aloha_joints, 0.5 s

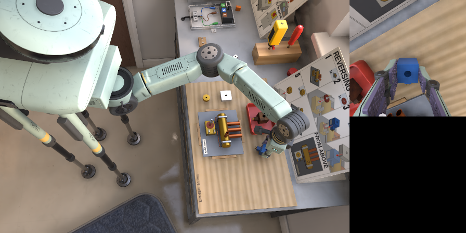R joints -33 103 81 78 79 101 146, 803 -78 52, 0 0 -100, -24 -97 0, 36. Torso joints 559. Base. Camera 510 -438 1053, -7 39 -92, 98 17 0
[-0.570, 1.794, 1.419, 1.365, 1.378, 1.756, 2.555, 0.30, 0.559, 0.000, 0.000, 0.000]

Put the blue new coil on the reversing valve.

[-0.566, 1.839, 1.393, 1.341, 1.344, 1.794, 2.492, 0.24, 0.559, 0.000, 0.000, 0.000]
